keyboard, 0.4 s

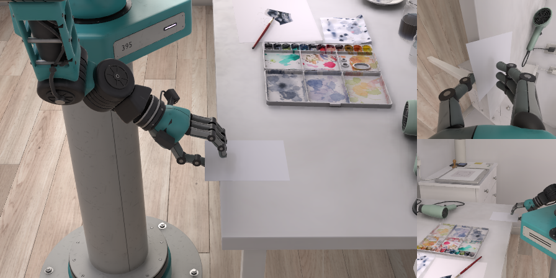R 10 685 831, 78 62 -3, 62 -78 -2, 32, tips 0 -24 122, 19 23 123, 0 23 123, -19 23 123. Camera 1441, 0 62 79, 100 -1 0

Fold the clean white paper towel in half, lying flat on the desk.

> r2
